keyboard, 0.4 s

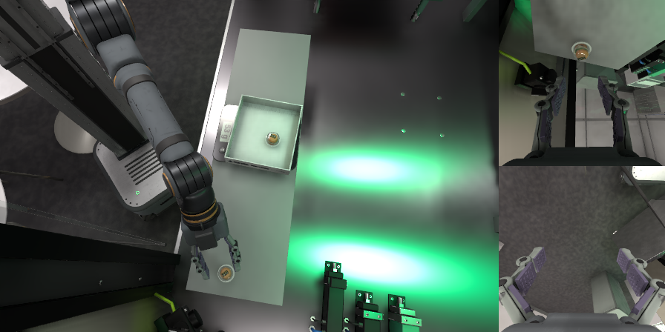R -773 543 -119, 0 100 0, 81 0 59, 106. L -81 625 5, 15 78 -61, 97 1 25, 52. Camera 717, -3 94 33, 100 3 0

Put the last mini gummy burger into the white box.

L> d1 f21 s6
